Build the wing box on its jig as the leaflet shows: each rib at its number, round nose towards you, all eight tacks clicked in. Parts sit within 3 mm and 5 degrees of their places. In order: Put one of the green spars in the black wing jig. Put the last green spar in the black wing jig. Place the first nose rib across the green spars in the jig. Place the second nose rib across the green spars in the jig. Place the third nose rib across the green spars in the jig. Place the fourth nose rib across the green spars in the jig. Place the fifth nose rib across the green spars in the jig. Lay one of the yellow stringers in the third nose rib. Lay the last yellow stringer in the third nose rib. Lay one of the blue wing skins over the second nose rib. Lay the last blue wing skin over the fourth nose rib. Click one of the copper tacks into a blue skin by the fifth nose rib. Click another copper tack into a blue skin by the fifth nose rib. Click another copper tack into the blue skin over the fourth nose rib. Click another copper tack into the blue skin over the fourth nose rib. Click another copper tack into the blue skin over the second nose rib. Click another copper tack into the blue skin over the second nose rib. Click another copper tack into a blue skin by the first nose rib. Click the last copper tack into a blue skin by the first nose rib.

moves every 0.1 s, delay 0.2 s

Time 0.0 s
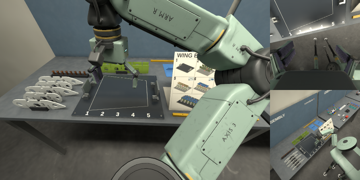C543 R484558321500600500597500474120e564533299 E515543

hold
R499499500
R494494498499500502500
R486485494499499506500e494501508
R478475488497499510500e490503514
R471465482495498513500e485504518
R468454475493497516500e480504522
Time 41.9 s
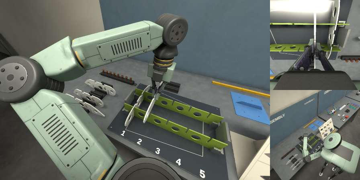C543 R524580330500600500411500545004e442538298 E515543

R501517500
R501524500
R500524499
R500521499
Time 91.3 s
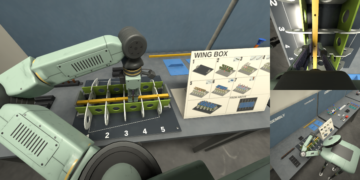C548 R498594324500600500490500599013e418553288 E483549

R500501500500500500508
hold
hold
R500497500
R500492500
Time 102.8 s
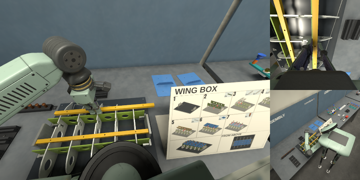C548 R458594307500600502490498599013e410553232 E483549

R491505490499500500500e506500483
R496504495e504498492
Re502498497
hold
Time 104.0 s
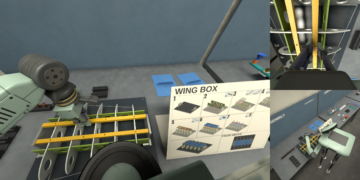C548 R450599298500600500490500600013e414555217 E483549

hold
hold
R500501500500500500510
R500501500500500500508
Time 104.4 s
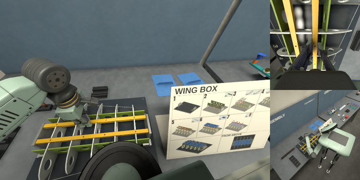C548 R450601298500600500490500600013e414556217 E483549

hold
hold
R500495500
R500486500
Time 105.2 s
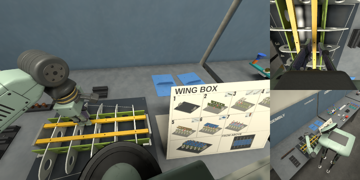C548 R452596300500600500490500599022e414553218 E483549

R549503525e498477557
R550504526500499500500e493496570
R550504527500498499500e495506576
R550505527e502507578
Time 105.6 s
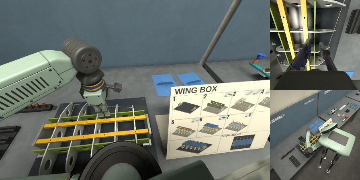C548 R471595309499600500489500599026e413542237 E483549

R550504526501499499500e512500572
R551504526501499500500e518502572
R551504527e522508572
R551505527501499499500e529510569
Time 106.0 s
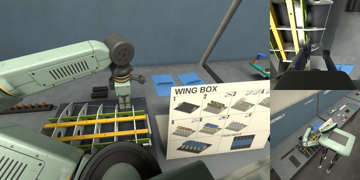C548 R492596320500600500487500599026e415543269 E483549

R550505527501498499500e534501558
R550504527e537504554
R549504527501499499500e539509551
R550505527500499499500e542506546
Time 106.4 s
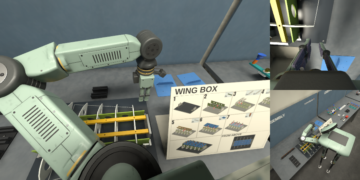C548 R513598331499600500484500599026e427544297 E483549

R549504527501498500500e545499538
R550504527
R550504527501499499500
R551504528
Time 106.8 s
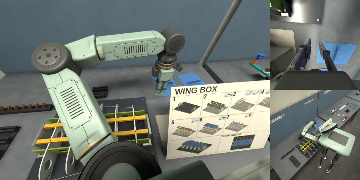C548 R533600342499600500483500598026e445545317 E483549

R550504527501499499500
R550505527501498500500
R549505528
R549504528501499499500
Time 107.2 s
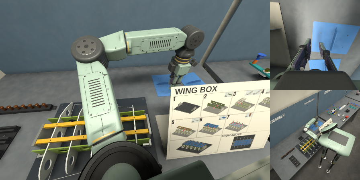C548 R555601353500600499481501598026e465546328 E483549

R550504528501499499500
R549505527
R549505527501499499500
R548505527502498499500
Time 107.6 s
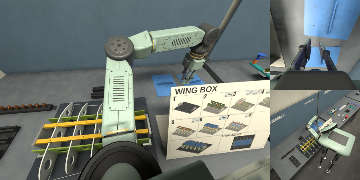C548 R576603364499600499479501598026e488548334 E483549

R544505525
R537506521501499500500
R526508516e537506492
R515509511
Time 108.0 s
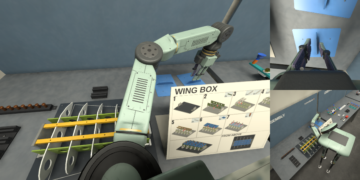C548 R595605374500600499477501597026e512553334 E483549

R507506507
R502504504
hold
hold
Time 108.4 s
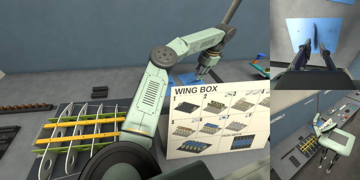C548 R601608377499600499477501597026e524555332 E483549

hold
R497499497501499500500
R495500494501498500500
R496500495500498500500
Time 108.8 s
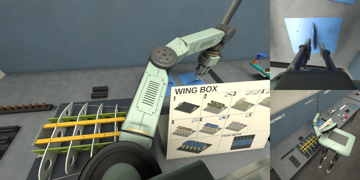C548 R601608378500600500477500597026e524555332 E483549

R498500498
hold
hold
R500507500
R500514500
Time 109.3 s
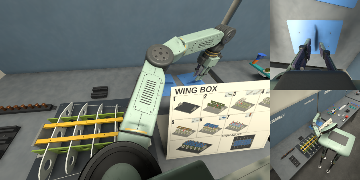C548 R599608376500600500475500597026e521554333 E483549

R500519500
R500519500
R500517500
R500512500
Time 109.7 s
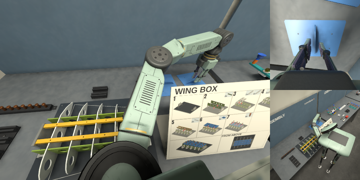C548 R600612376500600500475500597026e520556333 E483549

R500506501
hold
R500500500
R500500499500500499474
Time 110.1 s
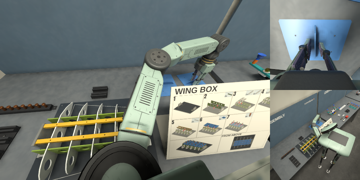C548 R600618376499600500475500597026e520559334 E483549

hold
hold
hold
hold
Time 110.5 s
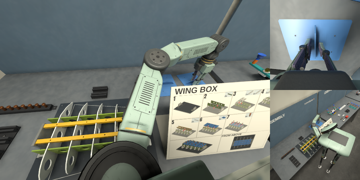C548 R600618376500600500475500597021e519559334 E483549

hold
hold
hold
R500498501
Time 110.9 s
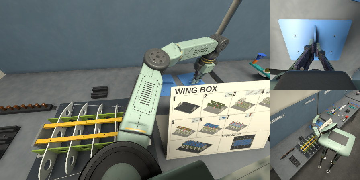C548 R600618376500600500475500597004e519559334 E483549

R500491501
R500480500
R500468499
R498460499
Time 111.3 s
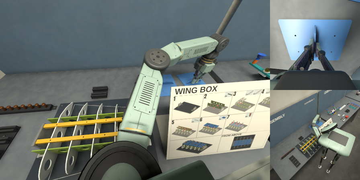C548 R599617376500600500475500597003e519558334 E483549

R490458499500498500500
R479462498500495501500
R464473497500492501500
R453482496500490500500
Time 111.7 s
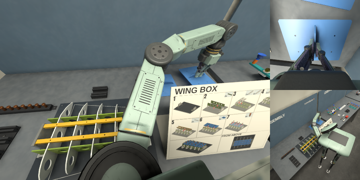C548 R598602376501600500474500596003e519551332 E483549

R446493496499489500500
R443497495499489500500
R442500494499488500500
R441500494499488500500e442502495
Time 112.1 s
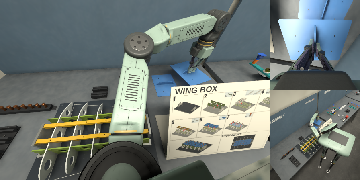C548 R580593374500600501461499592003e500544333 E483549

R443500495499488500500e447507494
R442501496499488501500
R443500495499488501500
R442500493499488500500
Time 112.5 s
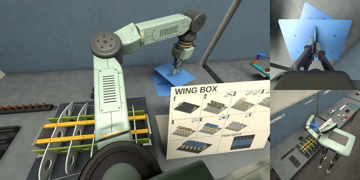C548 R556594372501600501446500584003e476544331 E483549

R444499490499488500500
R444500486499487500500
R445500481499487501500
R447500476500487501500
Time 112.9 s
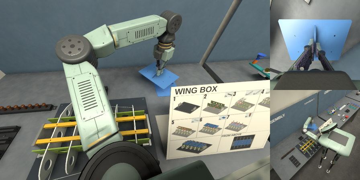C548 R532594369501600501432500574003e455543322 E483549

R451499471499488500500e458501463
R453499466499488500500e458514465
R456500463499488500500e461517464
R457500461499488500500e464510457
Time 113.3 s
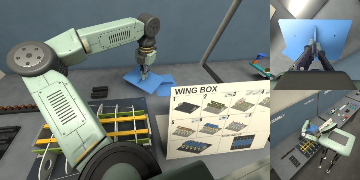C548 R510594360500600501420500560003e436542307 E483549

R458499460499488500500e468504451
R459499460499488500500e471504448
R459500459499488500500e474503443
R458500459499488500500e479500438
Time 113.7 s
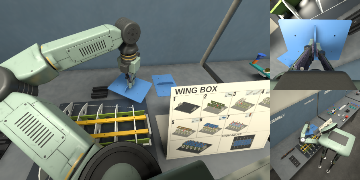C548 R492594344500600501411500545003e421547290 E483549

R459500460499488501500
R458499459499488500500
R459499460499488500500
R459500460499488500500
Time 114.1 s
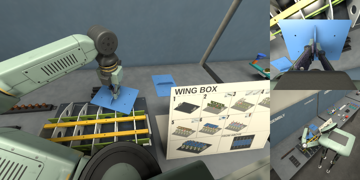C548 R475594327500600501404500529003e411548264 E483549

R458500460499488500500e506502428
R458499460499488500500e514497427
R459499461499488501500e518498432
R461499462500489500500e523500437
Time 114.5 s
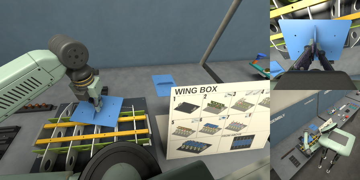C548 R458594310501600500401500512003e410553236 E483549

R466500467500490500500e525496446
R472501473500492500500e521499460
R480503482499494501500
R488504489
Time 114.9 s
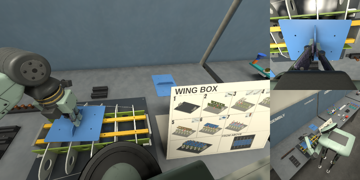C548 R442594295501600501400501496003e419552209 E483549

R495502495500498500500
hold
R500499500500500500500
hold
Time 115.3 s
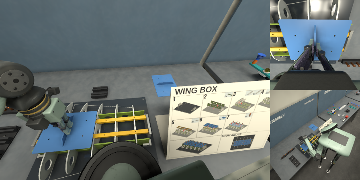C548 R436595289500600500400500490003e422554202 E483549

R499500500
R499503500
R499506500
R500506500
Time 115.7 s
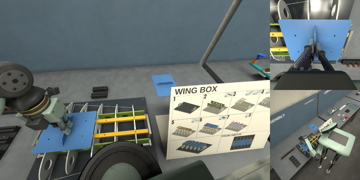C548 R436595289500600500400500490003e422554202 E483549

R500505500
hold
hold
R500502500499500500520
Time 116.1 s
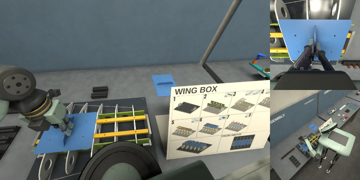C548 R436598289500600500400500490003e422555201 E483549

hold
hold
hold
hold
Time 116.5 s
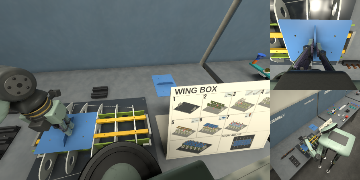C548 R436598289500600500400500490011e422555202 E483549

hold
R500499500
R500493500
R500486500
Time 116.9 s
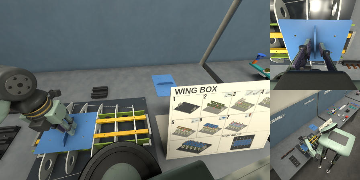C548 R436598289500600500400500490026e422555202 E483549

R500480500
R500478500
R500482500
R500488501
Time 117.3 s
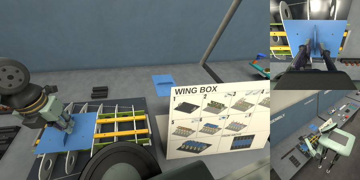C548 R435592289500600500400500490026e422553202 E483549

R500494500
R500498500
hold
hold
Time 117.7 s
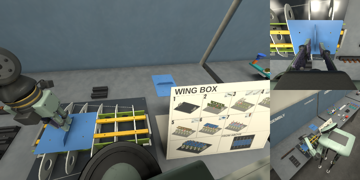C548 R436587289500600500400500490026e423550203 E483549

B496503500
B487510500
B475520500
R499499498501500500500 B466527500
B463530500
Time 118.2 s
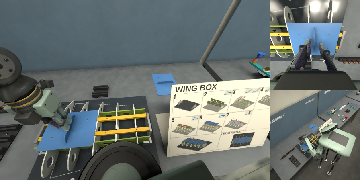C548 R436588289500600499400500490026e423550204 E483549

B467526500
B479517500
hold
hold
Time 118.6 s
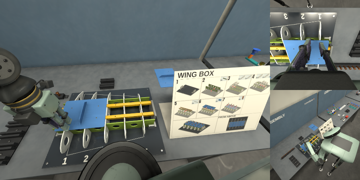C548 R436587289500600500400500490026e424550205 E483549

hold
hold
hold
hold
